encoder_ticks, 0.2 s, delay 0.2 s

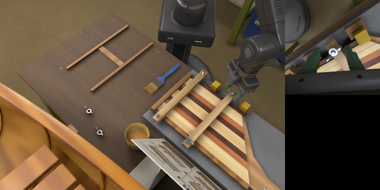R joints -29 37 92 0 52 -86, 503 168 74, 0 0 -100, 91 41 -1, 50. Torso joints 447. Base. Camera 1040 -97 846, -52 -6 -85, -14 99 2
1722,2469,3090,2048,2636,1073,50,447,0,0,2048

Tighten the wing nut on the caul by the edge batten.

1721,2467,3092,2047,2634,490,50,447,0,0,2048
